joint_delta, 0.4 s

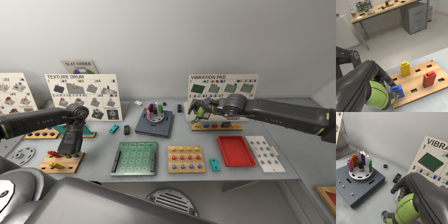R joints 91 38 -105 107 -112 35 -116, 479 -6 164, -17 38 -91, 91 42 0, 28, tips 15 17 124, 15 77 125, 6 43 74, -10 40 66, -21 39 59. L joints 82 89 -112 104 -92 103 41, 187 532 73, -11 35 -93, 96 30 0, 0, tips 14 -35 123, 16 -55 125, 6 -44 70, -10 -40 61, -21 -39 55. Torso joints 446. Base. Camera 98 22 613, 64 16 -75, 25 -97 0

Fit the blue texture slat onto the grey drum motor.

Rt500500500i500500499m500500500r500500500l500500500 L513516519514502532498500t505472488i506529484m500500496r500500497l500500498 B500500500
